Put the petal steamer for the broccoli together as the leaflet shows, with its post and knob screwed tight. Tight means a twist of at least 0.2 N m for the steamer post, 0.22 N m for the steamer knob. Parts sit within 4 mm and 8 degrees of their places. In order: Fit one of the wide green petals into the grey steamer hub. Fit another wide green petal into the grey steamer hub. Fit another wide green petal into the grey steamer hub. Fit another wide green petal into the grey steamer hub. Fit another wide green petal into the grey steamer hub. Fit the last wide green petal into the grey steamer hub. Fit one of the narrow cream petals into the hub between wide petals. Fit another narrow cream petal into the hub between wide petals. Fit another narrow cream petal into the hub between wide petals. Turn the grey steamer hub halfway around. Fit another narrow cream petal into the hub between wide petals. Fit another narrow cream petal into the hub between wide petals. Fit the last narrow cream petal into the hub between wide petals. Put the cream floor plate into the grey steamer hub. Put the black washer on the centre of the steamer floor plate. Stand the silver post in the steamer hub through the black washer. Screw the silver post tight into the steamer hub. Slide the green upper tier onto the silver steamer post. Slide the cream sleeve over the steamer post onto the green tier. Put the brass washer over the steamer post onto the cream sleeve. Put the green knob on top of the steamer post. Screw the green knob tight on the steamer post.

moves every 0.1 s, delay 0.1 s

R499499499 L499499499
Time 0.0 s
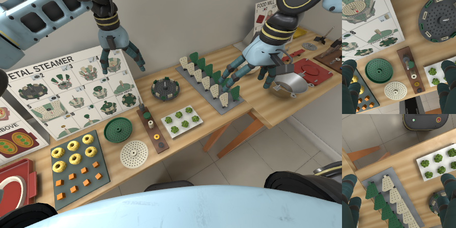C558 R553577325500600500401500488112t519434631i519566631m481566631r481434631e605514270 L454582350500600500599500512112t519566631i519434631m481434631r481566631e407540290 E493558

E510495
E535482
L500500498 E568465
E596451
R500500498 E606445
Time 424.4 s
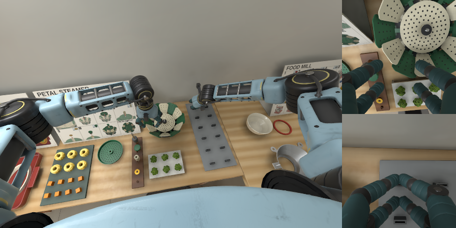C557 R537661369492591542598500519000t518495631i519506632m481506631r481495631e588564306 L474636323500600500600500502043t519530631i519470631m481470631r481530631e408569284 E491557

L462499467
L462501469
L462506474
L464512479
L473525486
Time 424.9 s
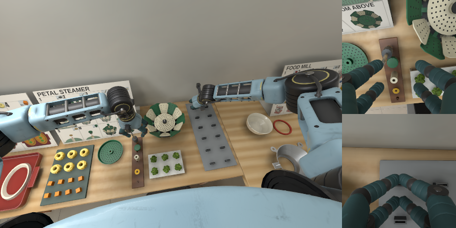C557 R537660369492591542598500519000t518495631i519506632m481506631r481495631e588564306 L460637313500600500600500502043t519530631i519470631m481470631r481530631e396568276 E491557

L483535491t500496500i500504500m500504500r500496500
L493538495500500500500t500496499i500506499m500506499r500495499
L497535497t500497500i500503500m500504500r500496500
L500527498t500497499i500505499m500505499r500496499
L501520499t500501500i500501500m500500501r500501500
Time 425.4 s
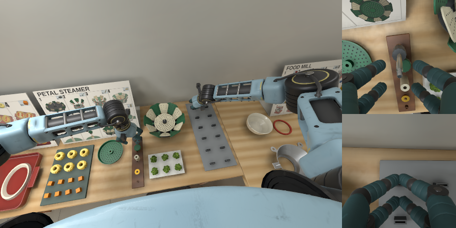C557 R536659368493591542598500518000t518495631i519506632m481506631r481495631e586562305 L453648310500600499600500502036t519526631i519474631m481474631r481526631e390570271 E491557

Lt500500501i500499500m500499500r500500501
L500505499t500501501r500501501
Lm500499500
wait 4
L501500499
hold
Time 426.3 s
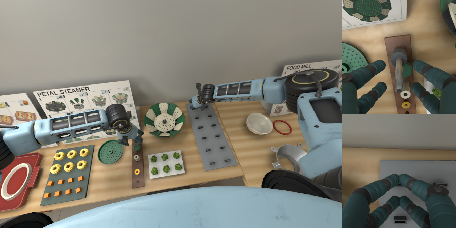C557 R537660369492591542598500519000t518495631i519506632m481506631r481495631e588564306 L454654310500600500600500502036t519526631i519474631m481474631r481526631e393574270 E491557

hold
hold
L500503500
L499507500
L499511501
L499513501
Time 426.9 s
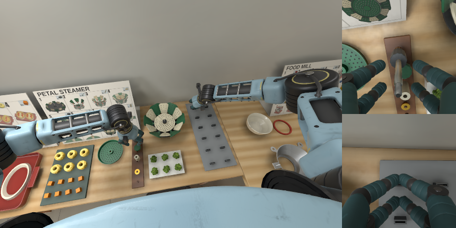C557 R537660369492591542598500519000t518495631i519506632m481506631r481495631e588564306 L454655310500600500600500502036t519526631i519474631m481474631r481526631e394575271 E491557

L500512501
L500510500
L500506499
L500503499
hold
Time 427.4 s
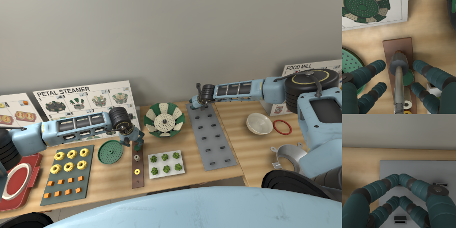C557 R537660369492591542598500519000t518495631i519506632m481506631r481495631e588564306 L454660311500600499600500502037t519526631i519474631m481474631r481526631e395577271 E491557

hold
hold
L500500498
hold
hold
L500499498
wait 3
Lt500494500i500510500m500510500r500495500
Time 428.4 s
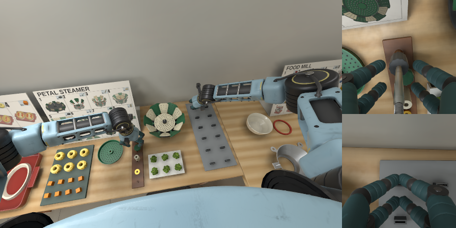C557 R537660369492591542598500519000t518495631i519506632m481506631r481495631e588564306 L454660310500600500600500502037t519526631i519474631m481474631r481526631e395577271 E491557

hold
Lt500494500i500505500m500505500r500495500
Lt500494500i500505500m500504500r500495500
Lt500497500i500501500r500495500
Lt500498499m500502499r500498499
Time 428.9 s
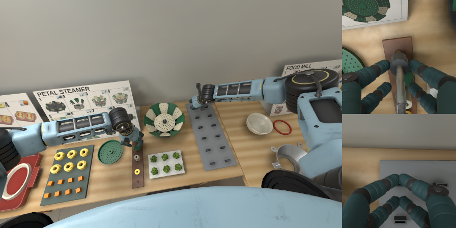C557 R537660369492591542598500519000t518495631i519506632m481506631r481495631e588564306 L454660310500600500600500502023t519519632i519481631m481482631r481520631e395577271 E491557

Lt500495498i500509497m500507498r500494498
Lt500491496i500515494m500513495r500489495
Lt500489496i500518493m500515494r500486495
hold
Lt500489496i500518493
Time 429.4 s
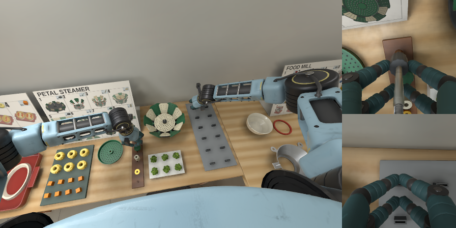C557 R536659368493591542598500518000t518495631i519506632m481506631r481495631e586562305 L453658311500600500600500502020t519518631i519482631m481494627r481509627e393575271 E491557

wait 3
L500497499
L500493500
L500489499e498493503
L500486499
L500482498
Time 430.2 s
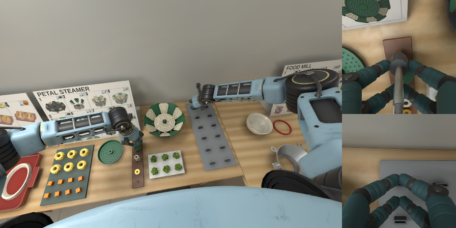C557 R536659368493591542598500518000t518495631i519506632m481506631r481495631e586562305 L453656311500600500600500502020t519518630i519482631m481495627r481508627e392573271 E491557

L501478499
L503474500
L507473502
L512474507
L517477512
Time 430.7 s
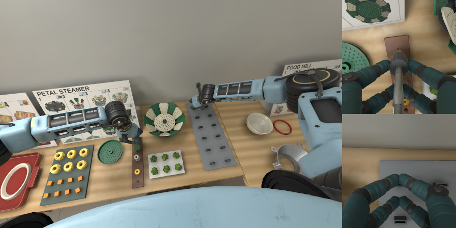C557 R536658368493591542598500518000t518495631i519506632m481506631r481495631e587562305 L453648311500600500600500502020t519518630i519482631m481495627r481508627e391570272 E491557

L521483516
L524487518
L526490518
L527492517500500500500
L528495517
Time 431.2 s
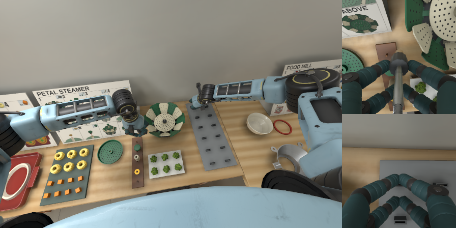C557 R537660369492591542598500519000t518495631i519506632m481506631r481495631e588564306 L463642317500600499600500502020t519518630i519482631m481495627r481508627e400570278 E491557

L529499518500500500500
L529501519
L529501519500500500500
L528501519500500500500
L526502519500500500500
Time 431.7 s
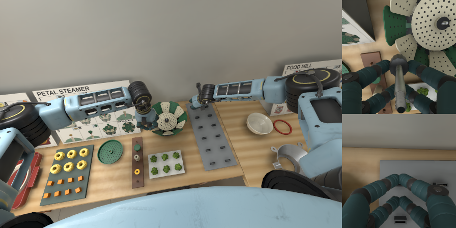C557 R536658368493591542598500518000t518495631i519506632m481506631r481495631e586562305 L473640325500600498600500502020t519518630i519482631m481495627r481508627e410570286 E491557

L525504518
L524506517
L523508515
L521510512t500490497
L517510509
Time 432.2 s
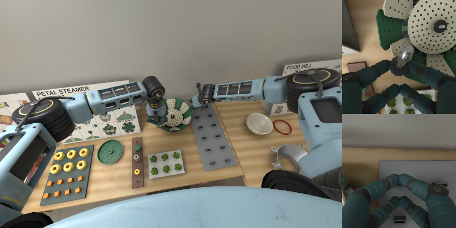C557 R537660369492591542598500519000t518495631i519506632m481506631r481495631e588563305 L485644333499600497600501502019t519517630i519482631m481495627r481508627e424573290 E491557

L513509507501500500500
L509507505
L506505504
L503503502
hold
